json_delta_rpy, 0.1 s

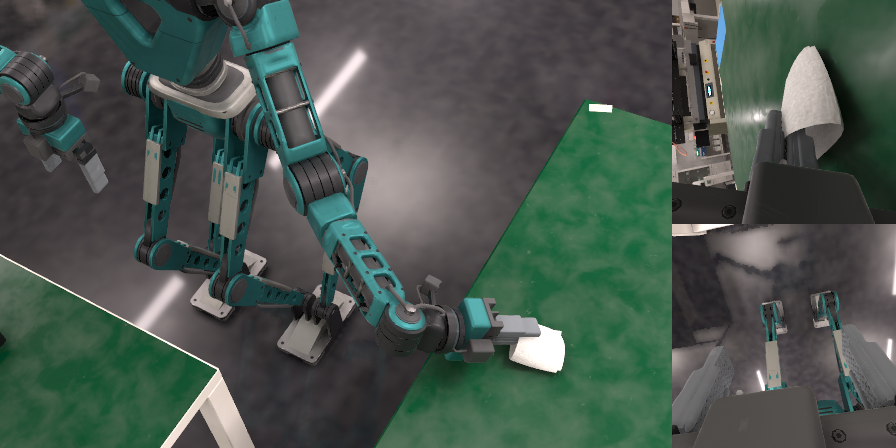R 346 29 907, 0 0 -100, 0 -100 0, 94. L 216 770 785, -62 66 -43, 26 -34 -90, 6. Camera 889 1021 1980, -47 -40 -79, -52 85 -12

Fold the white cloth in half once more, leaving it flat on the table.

{"left": {"position": {"x": -1.6, "y": 0.3, "z": 2.3}, "rotation": {"roll": 0.4, "pitch": 0.2, "yaw": -0.1}, "grip": 0.21}}
